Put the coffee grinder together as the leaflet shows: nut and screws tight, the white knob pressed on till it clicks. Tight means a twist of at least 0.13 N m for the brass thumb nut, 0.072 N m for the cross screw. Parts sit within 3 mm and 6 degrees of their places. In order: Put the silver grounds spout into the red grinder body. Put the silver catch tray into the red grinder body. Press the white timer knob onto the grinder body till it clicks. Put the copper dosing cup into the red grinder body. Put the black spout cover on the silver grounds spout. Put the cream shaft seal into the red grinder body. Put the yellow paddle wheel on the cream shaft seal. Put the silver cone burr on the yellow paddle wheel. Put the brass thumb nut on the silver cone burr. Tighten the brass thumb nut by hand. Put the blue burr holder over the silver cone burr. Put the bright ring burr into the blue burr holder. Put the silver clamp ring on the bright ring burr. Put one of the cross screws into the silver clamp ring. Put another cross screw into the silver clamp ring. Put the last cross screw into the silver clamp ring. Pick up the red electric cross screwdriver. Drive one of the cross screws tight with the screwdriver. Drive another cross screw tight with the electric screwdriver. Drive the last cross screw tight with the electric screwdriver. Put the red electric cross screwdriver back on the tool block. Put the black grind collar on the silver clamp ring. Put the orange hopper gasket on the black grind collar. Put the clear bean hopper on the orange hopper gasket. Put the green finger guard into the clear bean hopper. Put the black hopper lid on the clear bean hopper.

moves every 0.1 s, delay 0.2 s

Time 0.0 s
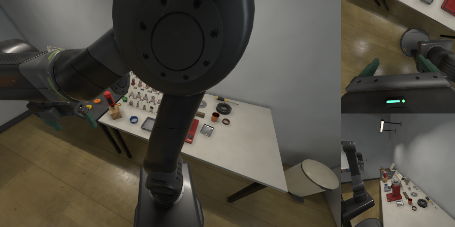C547 R419586316500600500600500508110e504506286

hold
R491500509500502500500
R475500523500504500500
R464500532500506500500
R462499533500507500500
R462498532500507500500
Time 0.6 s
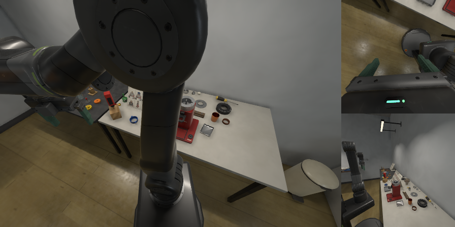C547 R410585324500600500600500503110e492505288

R462497532500506500500
R463498532501506501500
R464498533501506501500
R464498533500506501500
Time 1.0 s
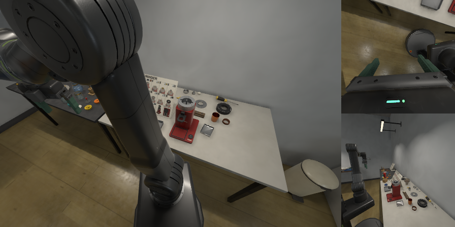C547 R393585338500600500600500492110e473508295

R462498533500507500500
R462498533501507500500
R462498532501506501500
R463498532500506501500
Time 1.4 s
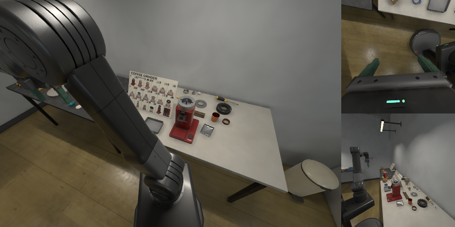C547 R376584353501600500598499482110e454516304

R463497531500507501500
R473498522
R490499509501502500500
hold
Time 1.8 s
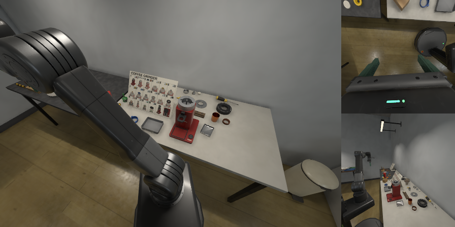C547 R362583365500600500597500474110e440525312

hold
hold
R500500499
R501499499
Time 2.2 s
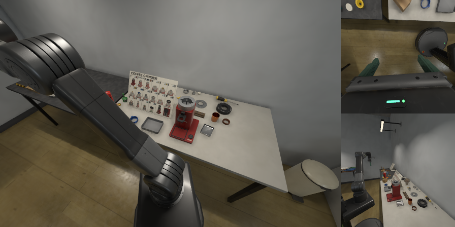C547 R360583366500600501596500473110e437528314

R501493499e499495501
R501485500e499487501
R501479500e499481501
R502475499e499479501
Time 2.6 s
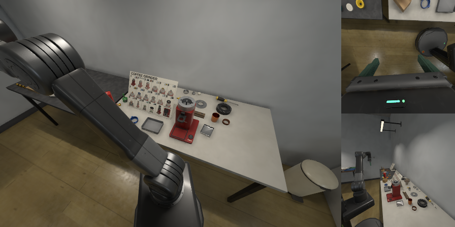C547 R360583366500600501596500473110e437528314

R502473499e499480500
R501477499e499481501
R501482499e499481501
R501488499e499482500
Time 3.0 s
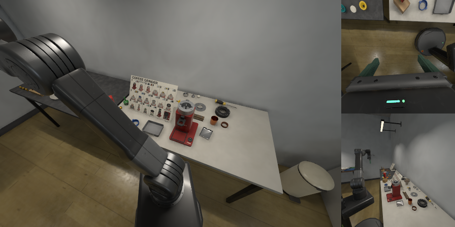C547 R360581366500600501596500473110e437529314

hold
hold
hold
hold
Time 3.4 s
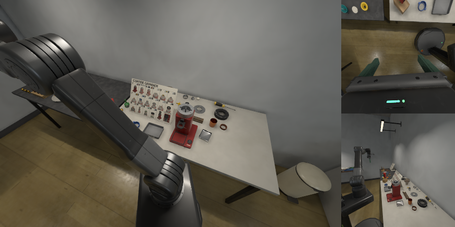C547 R360583366500600501596500473110e437528314

hold
B501501499
B505506494
B511514486
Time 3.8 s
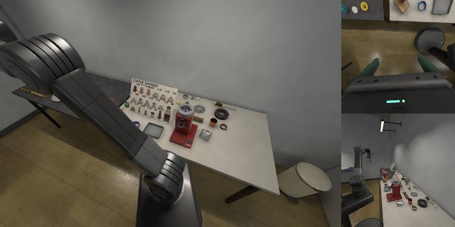C547 R360583366500600501596500473110e437528314

B518522478
R499501502499500500500 B525529471
B531536464
B535541459
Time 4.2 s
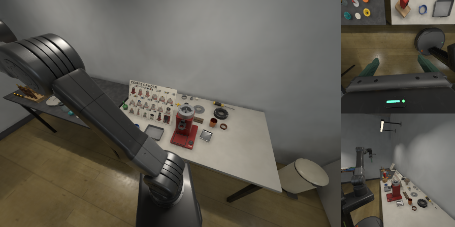C547 R360583366500600501596500473110e436528315

B539544455
R502499500 B542547451
B543549449
B543550449
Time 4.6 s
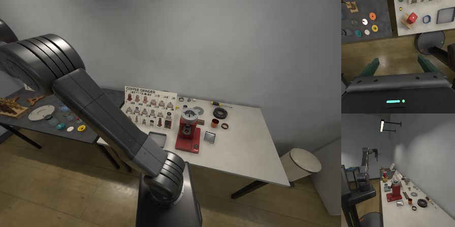C547 R360583366500600500596500473110e439528311

B543549450
B541546452
B538543456
B533539461
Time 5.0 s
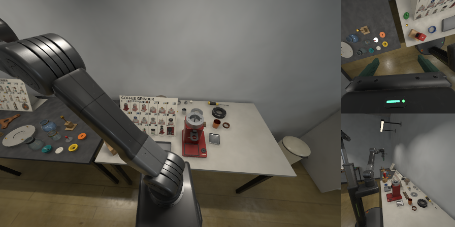C547 R360583366500600500596500473110e439528311

B528533466
B523526473
B516519481
B509512488
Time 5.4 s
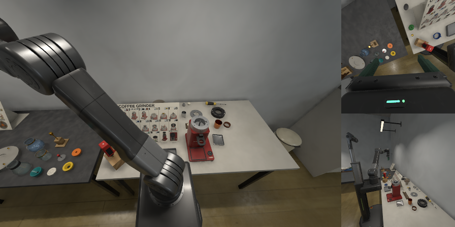C547 R361583366500600500596500473110e439528312

hold
hold
hold
hold
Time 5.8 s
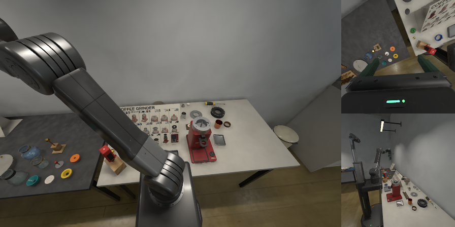C547 R361583366500600500596500473110e438527314

hold
hold
hold
R513501502500499500460
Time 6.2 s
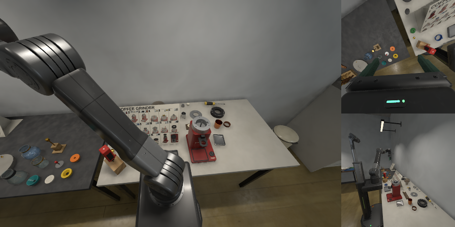C547 R360583366500600500596500473110e437528314

R526504506
R538506509500498500500
R545507511500497500500
R546507511500497500500
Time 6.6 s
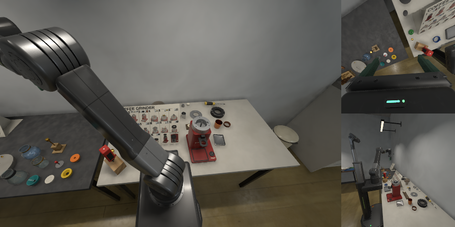C547 R370585369500600500597500475097e444523314

R546507512500497500500
R546507512500497500500
R547506512500497500500
R547505511501497500500
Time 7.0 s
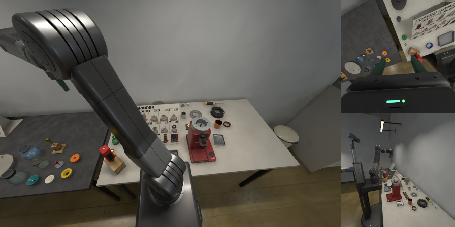C547 R390589374500600500598500480070e457516312

R546505511501497500500
R547506510500497499500
R547507511500497499500
R547506511500497500500
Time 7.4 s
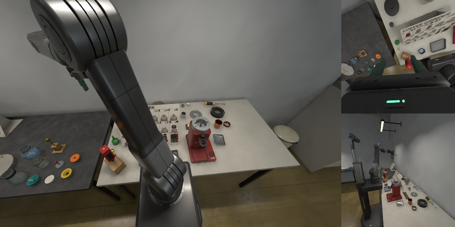C547 R410592379500600500599500485070e468512310

R547506511500498500500
R547507511500498500500
R547508511501497500500
R547508511501497499500
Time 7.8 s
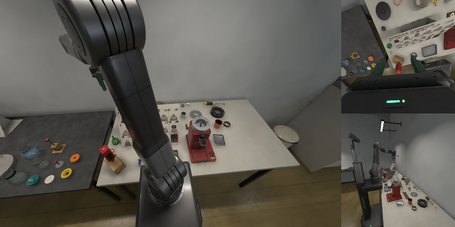C547 R431595384499600500599501489070e477509309

R547507511500497499500
R547508511500497499500
R546508511500497500500
R546507511500497500500
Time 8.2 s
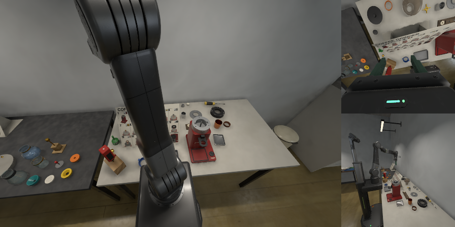C547 R451599390500600500600500493070e483508308

R546507511500497499500
R545507511501497499500
R545507512501498500500
R546507512500498500500
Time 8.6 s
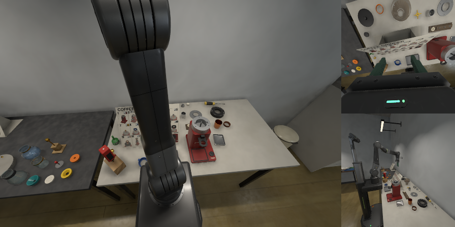C547 R469602394499600500600501498070e486508310

R546507512500497499500
R545507512500497499500
R544507512500497499500
R544508512501497499500
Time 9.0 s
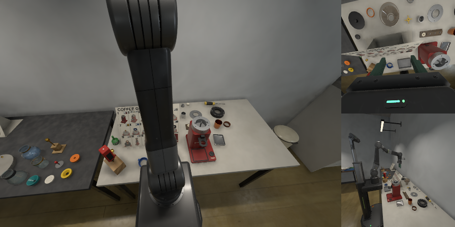C547 R489605399499600500600501502070e490509314

R545508512501497500500
R545508512500497500500
R545510513500498499500
R544512512
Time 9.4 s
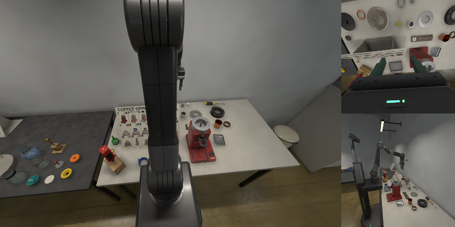C547 R511609406499600500600501507070e496512323

R543513511
R538512510
R531511509
R522508506
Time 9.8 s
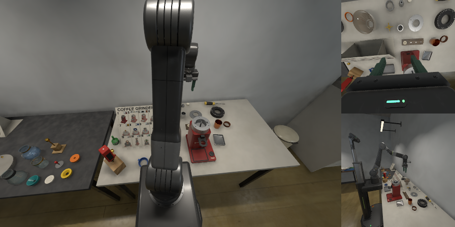C547 R530615411499600500600501508070e502516332

R515504503
R507501501
hold
hold
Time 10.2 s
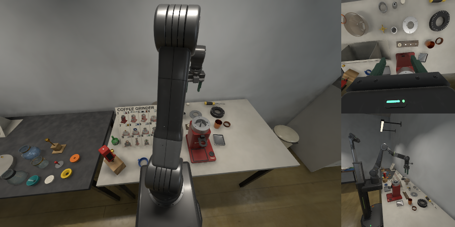C547 R537618413499600500600501508070e506518336

R499499499500499500500
hold
R498505501
R496515506
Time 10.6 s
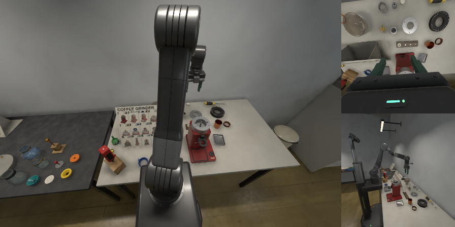C547 R537618413499600500600501509070e506518336

R494525512
R492533516
R491537518
R491538518
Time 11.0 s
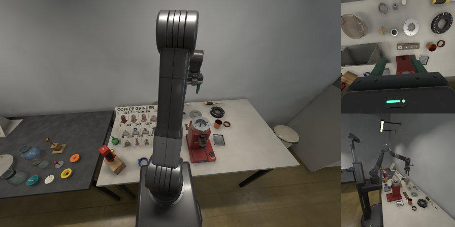C547 R535626418499600500600501509070e506521341

R492538517
R493539515
R494540512
R495541509
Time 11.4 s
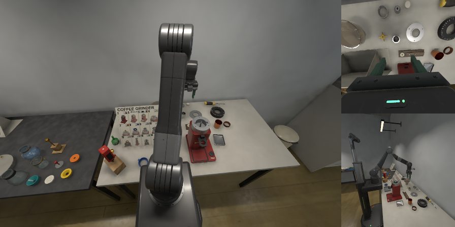C547 R532646426499600500600501509070e506532357

R496542507
R497543505
R498540503
R498533502
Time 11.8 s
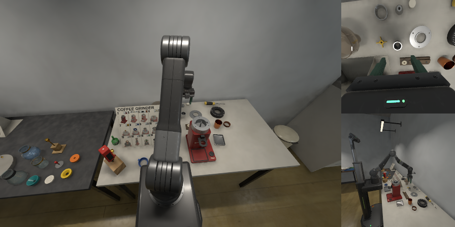C547 R530665430499600500600501509070e506542368

R498525501
R499519501
R499512500
hold
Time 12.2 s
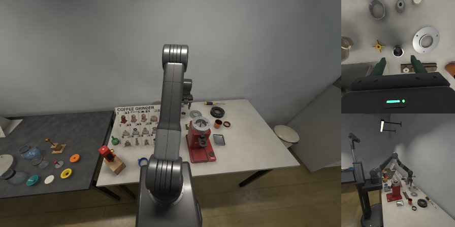C547 R529678431499600500600501509070e506550374

hold
hold
hold
hold
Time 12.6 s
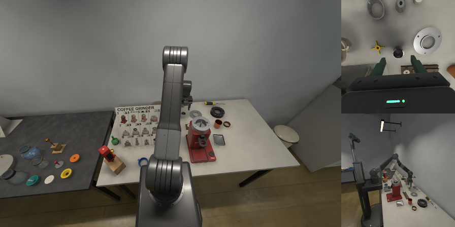C547 R529679431499600500600501509070e506551374

hold
hold
R499498499
hold
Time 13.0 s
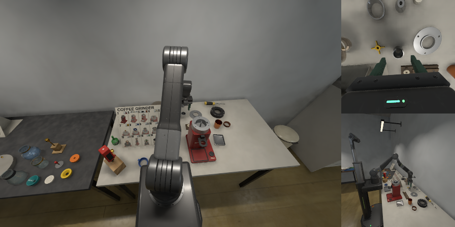C547 R529679431499600500600501509070e506551374

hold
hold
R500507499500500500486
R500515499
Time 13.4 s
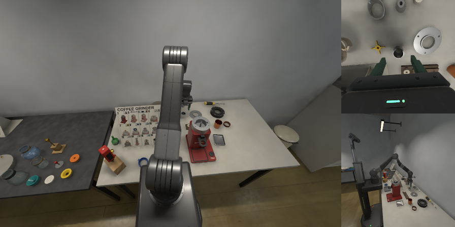C547 R529679431499600500600501509070e506551374

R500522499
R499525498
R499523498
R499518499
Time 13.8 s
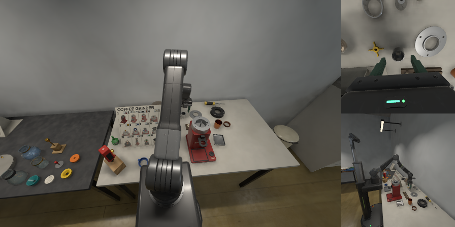C547 R529688431499600500600501509056e507556378

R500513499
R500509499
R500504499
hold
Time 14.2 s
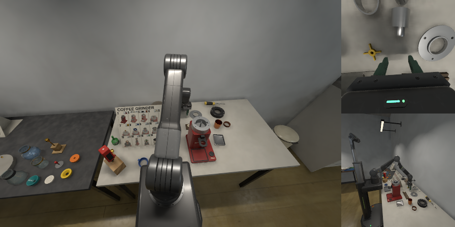C547 R529694431499600500600501509056e507561380

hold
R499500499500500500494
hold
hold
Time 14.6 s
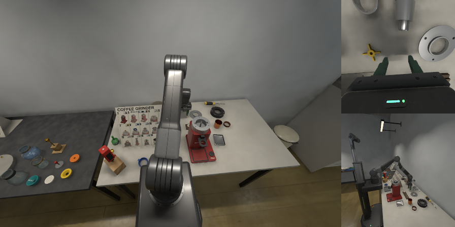C547 R529695431499600500600501509056e507561381

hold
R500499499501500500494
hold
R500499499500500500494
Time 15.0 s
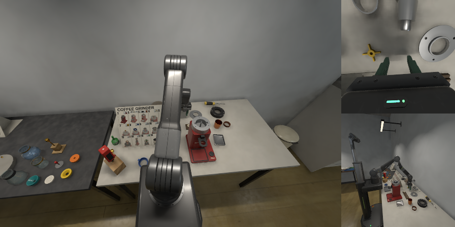C547 R529695431499600500600501509044e507561381

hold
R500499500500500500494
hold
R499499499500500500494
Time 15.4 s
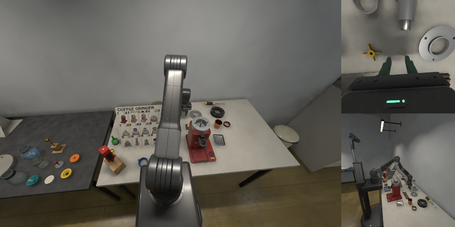C547 R529695431499600500600501509032e507561381

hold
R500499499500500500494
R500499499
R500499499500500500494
